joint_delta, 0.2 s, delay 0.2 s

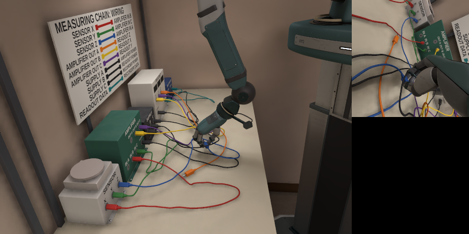R joints 38 78 124 -64 -33, 344 -232 43, -8 -35 -93, 97 -22 0, 7, tips 16 39 122, 23 62 125, 6 60 124. Torso joints 848. Base. Camera 751 503 567, -34 -83 -44, -91 41 -9

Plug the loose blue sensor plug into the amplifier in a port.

R493462534504501493t502520492i498486496m500489495 B500500500
